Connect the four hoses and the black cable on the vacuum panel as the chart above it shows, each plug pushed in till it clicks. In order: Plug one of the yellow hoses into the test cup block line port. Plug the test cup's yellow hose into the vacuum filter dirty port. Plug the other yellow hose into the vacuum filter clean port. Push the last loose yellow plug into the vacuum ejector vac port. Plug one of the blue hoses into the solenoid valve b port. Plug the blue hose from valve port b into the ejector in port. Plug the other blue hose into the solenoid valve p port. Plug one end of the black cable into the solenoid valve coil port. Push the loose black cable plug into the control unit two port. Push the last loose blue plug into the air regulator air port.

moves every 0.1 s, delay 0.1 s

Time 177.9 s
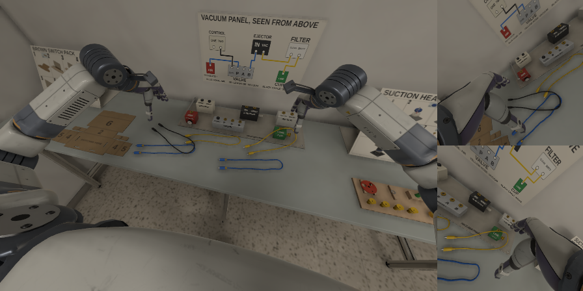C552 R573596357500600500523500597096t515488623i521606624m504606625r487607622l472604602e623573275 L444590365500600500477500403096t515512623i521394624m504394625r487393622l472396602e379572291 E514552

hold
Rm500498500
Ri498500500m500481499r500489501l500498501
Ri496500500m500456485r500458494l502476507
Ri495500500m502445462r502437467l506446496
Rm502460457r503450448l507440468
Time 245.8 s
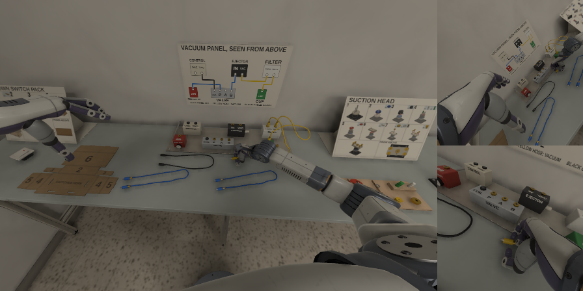C546 R523653373463593496488500599012t517528606i517566608m506543574r490540566l478539560e606603295 L425559315515594531459535415096t515512623i521394624m504394625r487393622l472396602e365573231 E487546

hold
R500500500
hold
hold
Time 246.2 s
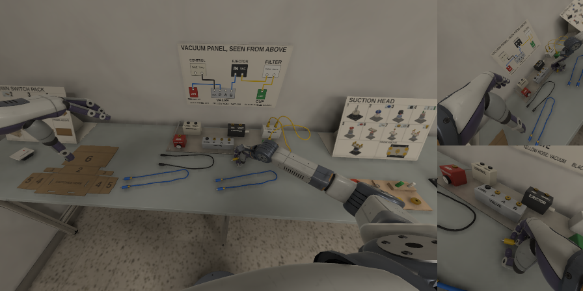C546 R523653372463593494484500599012t517528606i517566608m506543574r490540566l478539560e607602295 L425559315515594531459534415096t515512623i521394624m504394625r487393622l472396602e365573231 E487546

hold
hold
hold
hold
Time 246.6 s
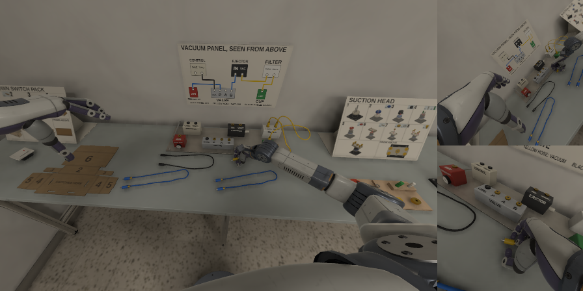C546 R523653372463593494484500599012t517528606i517566608m506543574r490540566l478539560e607602295 L425559315515594531459534415096t515512623i521394624m504394625r487393622l472396602e365573230 E487546

hold
hold
R500500500500498500500i500499500
R500502502499488500500
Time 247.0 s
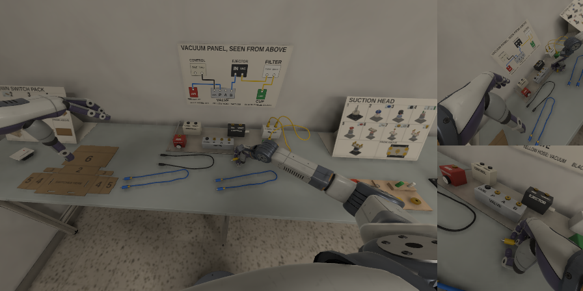C546 R523653372463593494484500599012t517528606i517566608m506543574r490540566l478539560e607602295 L425559315515594531459535415096t515512623i521394624m504394625r487393622l472396602e365573231 E487546

R502503505499480500500
R502504505500484500500
R501505502t500505500i500495500
hold
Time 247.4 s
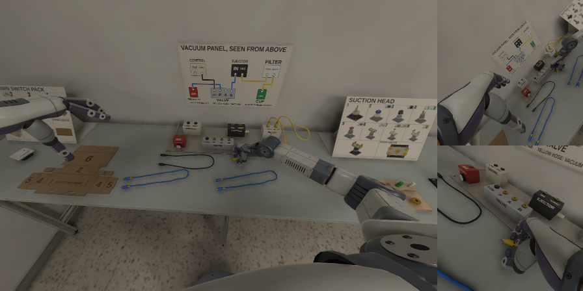C546 R523653373465593487465500594011t517528606i518564607m506543574r490540566l478539560e607599298 L425559315515594531459534415096t515512623i521394624m504394625r487393622l472396602e365573231 E487546

R500505499499500500500i500496501
R500503500i500495500
Rt500502500i501495500
Rt500502500i501495500
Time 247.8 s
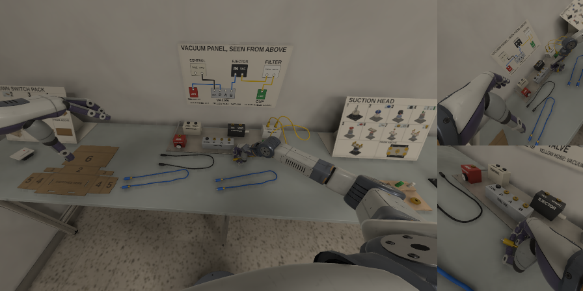C546 R523654373465593487464500593003t518533606i518559608m506543574r490540566l478539560e607599298 L425559315515594531459535415096t515512623i521394624m504394625r487393622l472396602e365573231 E487546

Rt500502499i500498499m500500499
Rt501509496i501492495m500500497r500500497l501500498
Rt502515491i503486490
Rt502516491i503485490m500500497r500500497l501500497
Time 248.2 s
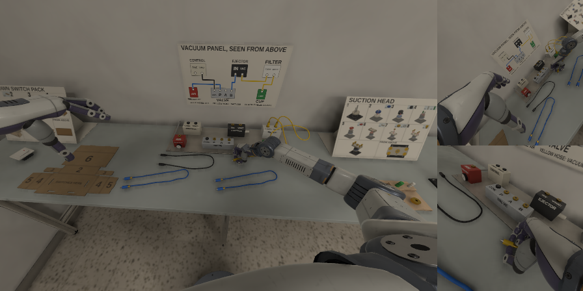C546 R523654373465593487464500593001t518534606i518557607m506543573r490540566l479539559e607599299 L425559315515594531459535415096t515512623i521394624m504394625r487393622l472396602e365573231 E487546

Rt502517492i503484491m500500497r500500497l501500497
Rm500500497r500500497
Rm500500497r500500497l500500498
Rt502516491i503484490m500500497r500500497l500500498
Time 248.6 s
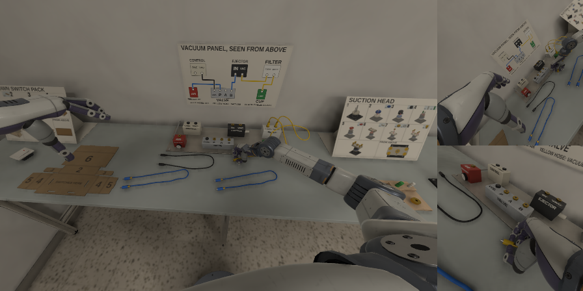C546 R523654373465593487464500593000t518535605i519556607m506543569r490540561l479539555e607599299 L425559315515594531459535415096t515512623i521394624m504394625r487393622l472396602e365573231 E487546

hold
Rm500500497r500501497l500501498
hold
R500498500
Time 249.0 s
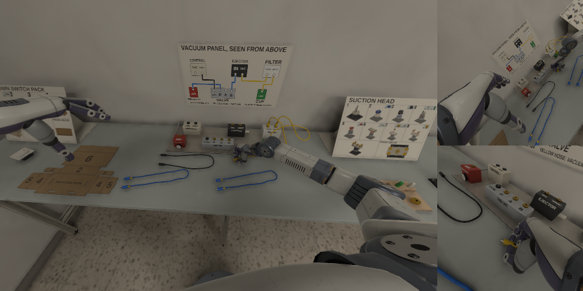C546 R523654373465593487464500593000t517535605i519556607m506543566r490540558l479540553e607599299 L425559315515594531459535415096t515512623i521394624m504394625r487393622l472396602e365573231 E487546

R500493500m500501498r500501499l500501499
R500488501t502515492i503486491
R500485500t502510495i502489494m500501498r499501499l500501499
R500482500t501506497i501493497m500501499r499501499l500501499
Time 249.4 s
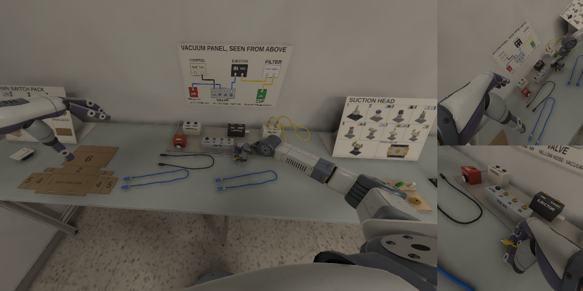C546 R523652373465593486464500593000t517535605i519556607m506544563r490541557l478541552e608598298 L425559315515594531459534415096t515512623i521394624m504394625r487393622l472396602e365573230 E487546

R500482500
R500488500r500502499
hold
hold
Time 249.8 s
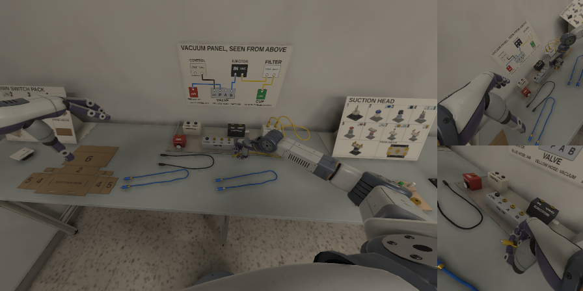C546 R523645373465593486464500593001t518535606i518557608m506545562r490543556l478542551e609596299 L425559315515594531459535415096t515512623i521394624m504394625r487393622l472396602e365573231 E487546

hold
R499491502502499495500t501509495i502490494
R499482505505498488500t501510495
R498473510508497482500t502513494i503487492e492487518
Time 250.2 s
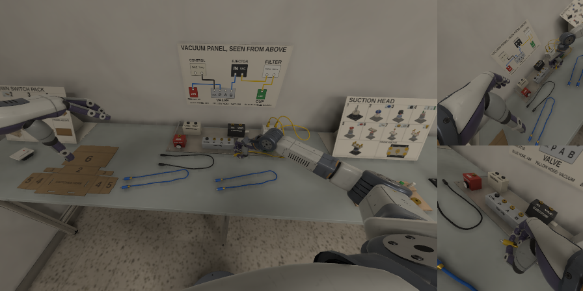C546 R523642374473596489463500593001t518535605i518557608m506545562r490543555l478542551e608594301 L425559315515594531459534415096t515512623i521394624m504394625r487393622l472396602e365573231 E487546

R498470514509497478500t502512494i503488493
R498469519511497477500t502514493i503486492
R499472522511497477500t502516491i503484490
R500476524512496476500t502516492
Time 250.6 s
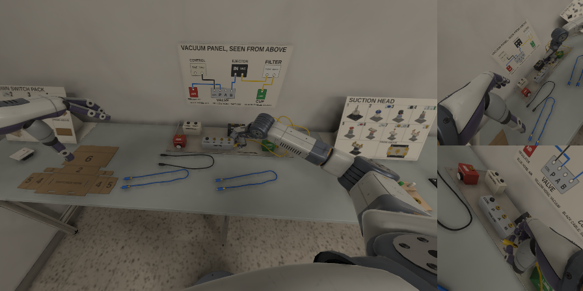C546 R524631380500600502459498591001t518535606i519556608m506545562r490543555l478542551e603590308 L425559315515594531459534415096t515512623i521394624m504394625r487393622l472396602e365573231 E487546

R501478527512496476500t502513493i503487492
R501482529512497477500t502511495i502489494
R501484531513497477500
R501488531514496478500t502514493i501486492
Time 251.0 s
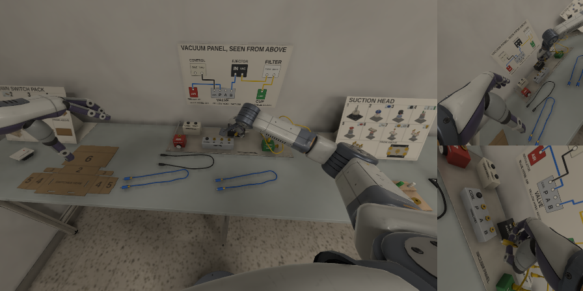C546 R526621394535591522453497588000t517535606i526555608m506545562r490543555l478542551e591585319 L425559315515594531459534415096t515512623i521394624m504394625r487393622l472396602e365573231 E487546

R503491532514496478500t503517490i496485490
R504495533514496478500t504514492i497487491e480493511
R504499533515496478500t504513493i501488492e480495510
R505504533515496479500t503516491i502486491e481499507
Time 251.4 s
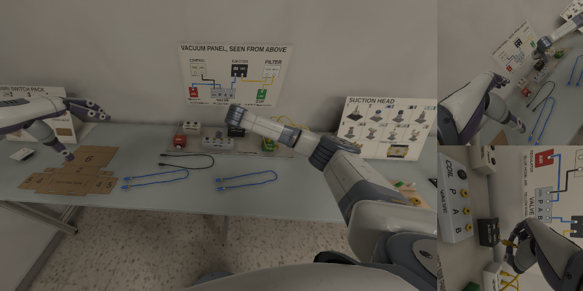C546 R528618409559569541447495585001t518535606i519556608m506545562r490543555l478542551e582582324 L425559315515594531459534415096t515512623i521394624m504394625r487393622l472396602e365573230 E487546

R507509533515496479500t503518490i504484490
R509515531516497479500t502520488i504482488
R510520527515497481500t503522486i505480486
R509522519510497487500t503524484i505478483
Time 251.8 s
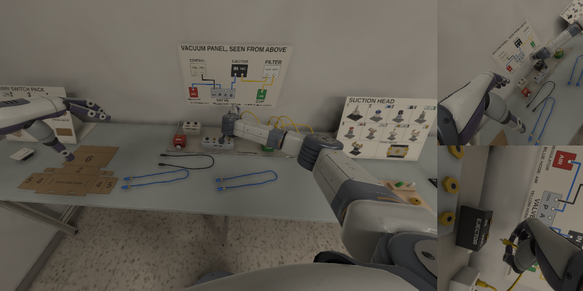C546 R532622422573539556442493581000t519535606i519556608m506545562r490543555l478542551e573585325 L425559315515594531459534415096t515512623i521394624m504394625r487393622l472396602e365573230 E487546

R507518511505498494500
R504511504t503522486i505480485
R502505501t502518489i504483488m500500499l500500499
Rt501514493i503487492r500501499l500501499
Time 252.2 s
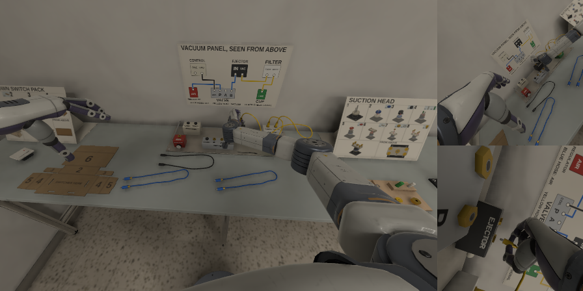C546 R533626425574532559440492580000t519535606i519556608m506545562r490543555l478542551e571587324 L425559315515594531459534415096t515512623i521394624m504394625r487393622l472396602e365573230 E487546

Rt501511495i502489494r500500499
hold
R500501500498500498500i502489493m500500501l501499501
R500503500495500495500
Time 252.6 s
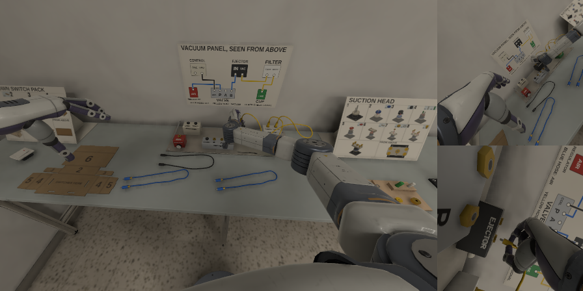C546 R534627425575532559440494580001t519535606i518556608m506545561r490544555l478543550e571587324 L425559315515594531459534415096t515512623i521394624m504394625r487393622l472396602e365573230 E487546

R500505500494500495500
R500506500496500497500
R500506500499500500500
R500506499502500502500
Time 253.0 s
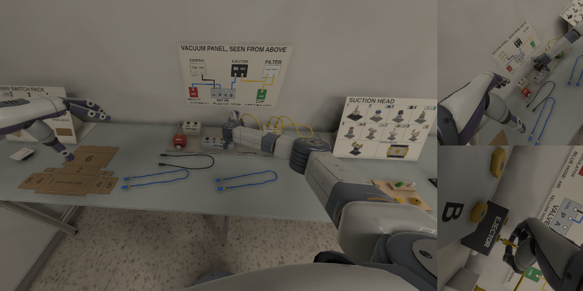C546 R534629426576531557440501580001t519535606i519556608m506545562r490543555l478542550e569587325 L425559315515594531459534415096t515512623i521394624m504394625r487393622l472396602e365573230 E487546

R500507499503500503500
R500508500503500503500t502514492i503486491r500500501
R500507500502500502500t502517491i503484490
Rt503519489i504482487
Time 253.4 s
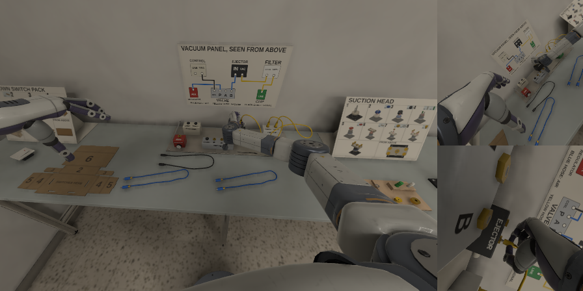C546 R534630426575532558440495580001t518535606i519556608m506545562r490543555l478542551e569588325 L425559315515594531459535415096t515512623i521394624m504394625r487393622l472396602e365573231 E487546

Rt503521488i504480486
Rt504523486i505478484
Rt504524485i505478483
R501506500
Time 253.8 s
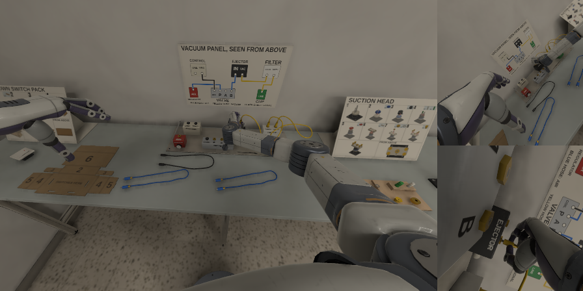C546 R534630426575532558440495580000t517536606i519556608m506545562r490543556l478542551e569589324 L425559315515594531459535415096t515512623i521394624m504394625r487393622l472396602e365573231 E487546

R501508500500500502500
R501510500500500504500
R502512500
R501513500
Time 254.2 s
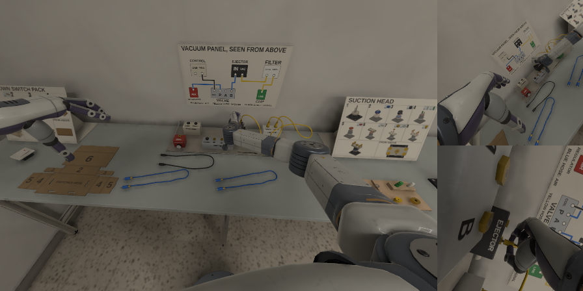C546 R534631426574534559440492580000t516536606i518556608m506545562r490543556l478542551e570589325 L425559315515594531459535416096t515512623i521394624m504394625r487393622l472396602e366573231 E487546

R501514500
hold
hold
R502511500
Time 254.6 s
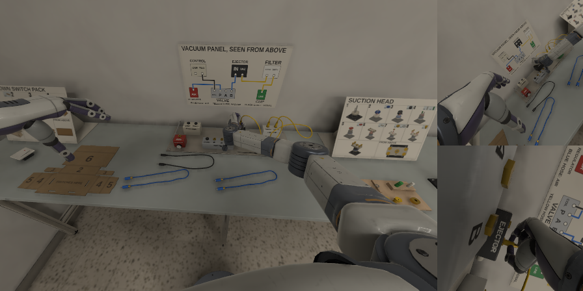C546 R534632426574534559440492580000t515536606i518556608m506545562r490543556l478542551e569590324 L425559315515594531459535415096t515512623i521394624m504394625r487393622l472396602e366573231 E487546

hold
R502512500
R502513500
hold
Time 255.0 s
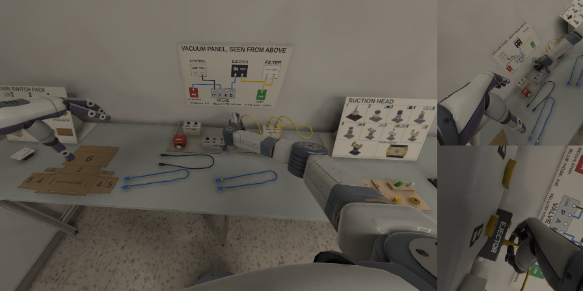C546 R534632426574534559440491580000t515536606i518557608m506545562r490543556l478542551e569590325 L425559315515594531459535416096t515512623i521394624m504394625r487393622l472396602e366573231 E487546

hold
R501501501t504518489i504482488
R502500500t501506497i501493497
Rt500499500i500501500
R502501499t499497501i499503500
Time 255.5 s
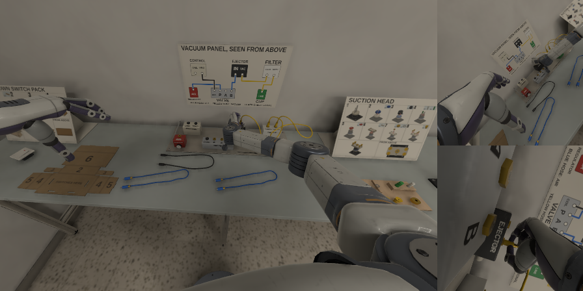C546 R533631425573535558440492580001t515535606i518557608m506545562r490543556l478542551e570589323 L425559315515594531459534415096t515512623i521394624m504394625r487393622l472396602e365573230 E487546

R501501499t499495501i499504500
R499501499t500491501i499509499m500499505r500498503l500498504
R494500496t502495500i499509499m500498507r500499503l500499503
R488497491i499505499m500499508r500498506l501498506
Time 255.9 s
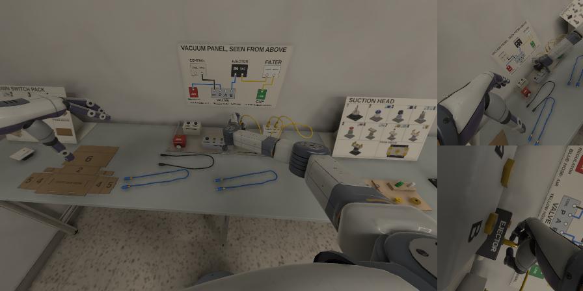C546 R533632425574534558440493580011t515528607i517565608m506544565r490542558l478540553e570590323 L425559315515594531459535415096t515512623i521394624m504394625r487393622l472396602e365573230 E487546

R479492483i500500499m500500506r500499504l500500503
R472487477499500501500i500498500m500500505l500500503
R472482470495502506500r500500502l500500502
R476479465491504512500r500500502e506495501
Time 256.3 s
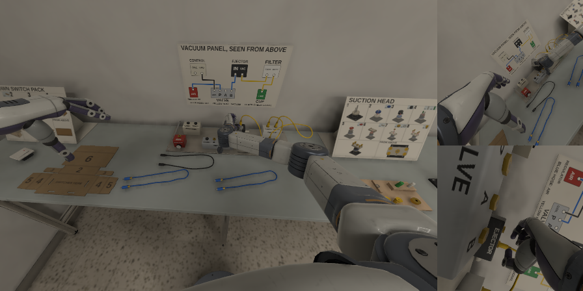C546 R526629419573535558440493580013t517527607i517567607m506544573r490541562l478540557e569590323 L425559315515594531459535415096t515512623i521394624m504394625r487393622l472396602e365573230 E487546

R484483461488506517500r500500502e510496500
R488488458487507519500t501500500r500500502l501500501e511500498
R492493456486508520500e513504495
R493495456486507521500
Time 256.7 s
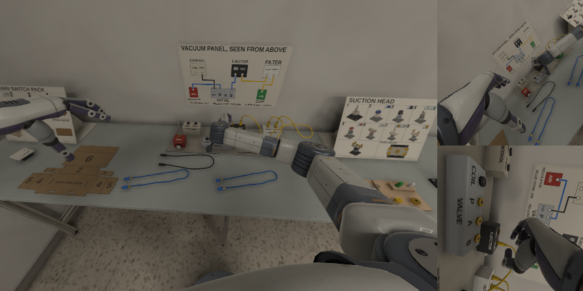C546 R518623402567558546447493585012t517527607i517566608m506543574r490541564l478540559e573589323 L425559315515594531459535415096t515512623i521394624m504394625r487393622l472396602e365573230 E487546

R495498456487507521500r500499501
R497500455488508522500
R498502454488508522500
R498504454488507522500
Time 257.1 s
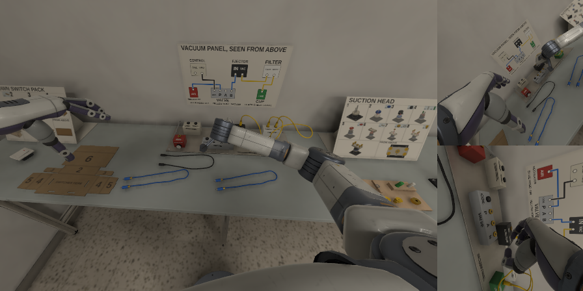C546 R515623380545585525459495591012t518527607i517566608m506543574r490540566l479540559e581595317 L425559315515594531459535415096t515512623i521394624m504394625r487393622l472396602e365573230 E487546

R499506456489507522500e522514481
R500508455490508523500e524515478
R501510455491508523500e526516473
R501512455491507523500
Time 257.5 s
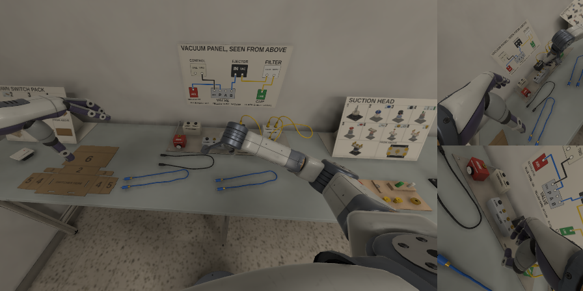C546 R513625363521597510468497595012t518527607i517566608m506543574r490540566l479540559e588600311 L425559315515594531459535415096t515512623i521394624m504394625r487393622l472396602e365573230 E487546

R501514456492507523500
R501517457493507524500
R500522459493507524500
R500525464494506522500
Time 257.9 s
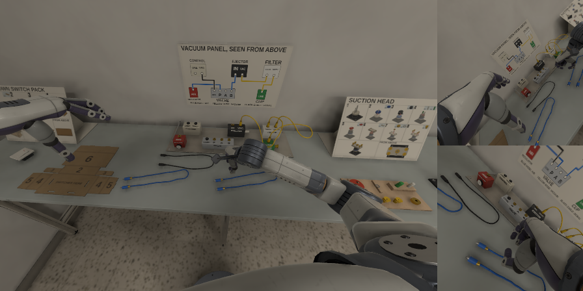C546 R513631344488599498478499598012t518527607i517566608m506543574r490540566l479540559e601607296 L425559315515594531459535415096t515512623i521394624m504394625r487393622l472396602e365573230 E487546

R500525474496504516500
R499522485498502510500
R499514494499501505500
hold
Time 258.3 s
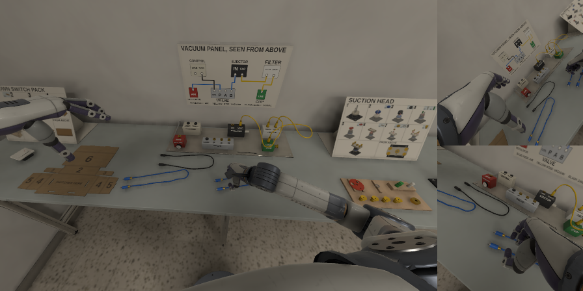C546 R512641332464593493484501599012t518527607i517566608m506543574r490540566l479540559e610610281 L425559315515594531459535415096t515512623i521394624m504394625r487393622l472396602e365573230 E487546

hold
hold
R494507500t500501500
R487515500501499500500
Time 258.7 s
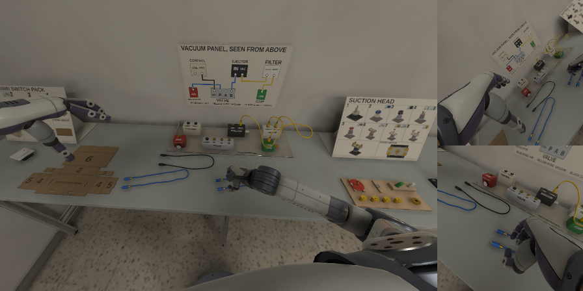C546 R512642332463593493485501599012t518527607i517566608m506543574r490540566l479540559e610610280 L425559315515594531459534415096t515512623i521394624m504394625r487393622l472396602e365573230 E487546

R484521500501498500500
R485522500501497499500e489510500
R490519500e492507500
R493515500e494506498
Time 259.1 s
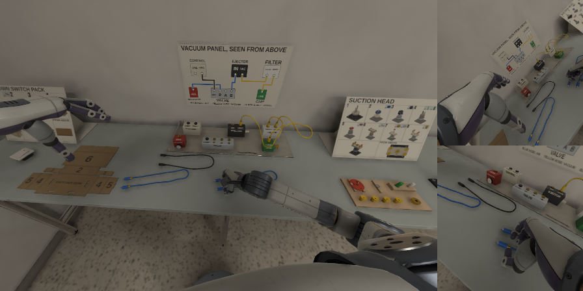C546 R506649332463593493482500598011t518528607i517566608m506543574r490540566l479540559e605615279 L425559315515594531459534415096t515512623i521394624m504394625r487393622l472396602e366573230 E487546

R497511500e497504497
R499508500
R500504500
hold
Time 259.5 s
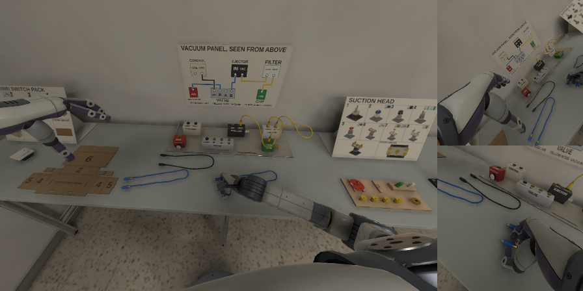C546 R504654332464593493482500598011t518528606i517566608m506543574r490540566l479540559e603616279 L425559315515594531459535415096t515512623i521394624m504394625r487393622l472396602e365573230 E487546

Rt500504500i501495500
hold
Ri501495500
Rt499502500i500495500
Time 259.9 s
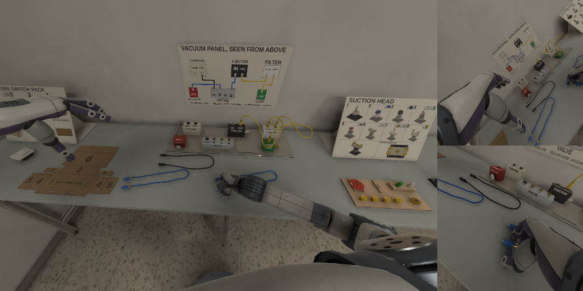C546 R504654332464593493482500598006t518531606i518562607m506543574r490540566l479540559e603616279 L425559315515594531459535415096t515512623i521394624m504394625r487393622l472396602e365573230 E487546

hold
Rt499502500i500496500
Rt500501500i500500501
Rt500505498i501495497m500500499r500500499l500500499
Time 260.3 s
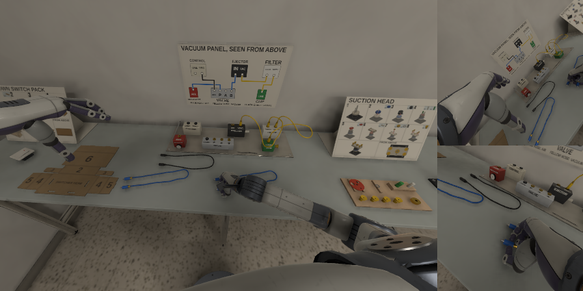C546 R504654332464593493482500598003t518533606i518558608m506543574r490540566l479540559e603617279 L425559315515594531459535415096t515512623i521394624m504394625r487393622l472396602e365573230 E487546

Rt501512494i502489493m500500497r500500497l500500497
Rt502516491i504484490
Ri503486491m500500497r500500497
Rt501516492i503484492m500500497r500500497l501501498
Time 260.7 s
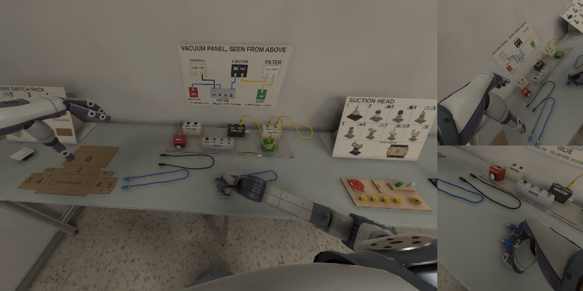C546 R504655332464593493482500598000t518535605i519557606m507543571r490540563l479540556e603617278 L425559315515594531459535415096t515512623i521394624m504394625r487393622l472396602e365573230 E487546

Rm500500497r500500497l501501498
Ri503484491m500500497r500500497l500501498
Rt502516491m500500497r500500497l500500498
hold
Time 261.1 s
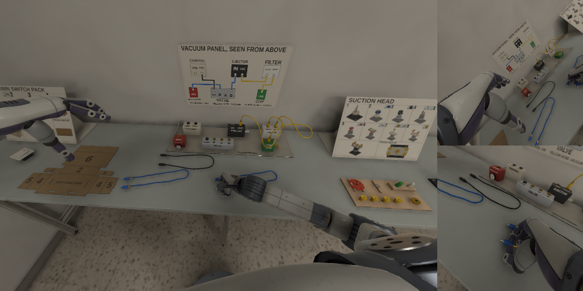C546 R504654332464593493482500598000t518535606i519556607m507543568r491540560l479541554e603616279 L425559315515594531459535415096t515512623i521394624m504394625r487393622l472396602e365573230 E487546

R500501500m500500497r500501498l500500498
R500497500
R500493500
R500488501t502515492i503486491m500501499r499501499l500501499
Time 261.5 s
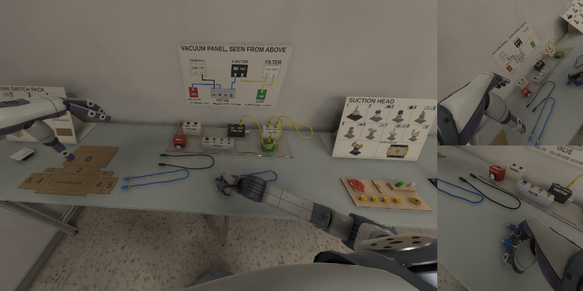C546 R504654332464593493482500598000t518535606i519556607m507543564r491541557l479541552e603616279 L425559315515594531459534415096t515512623i521394624m504394625r487393622l472396602e365573230 E487546

R500485500t501510495i502490494m500501498
R500482500t500507497i501493497r499501499l500501499
R500483500i501493496m500501499r500501499
R500488500t501507496r500502499
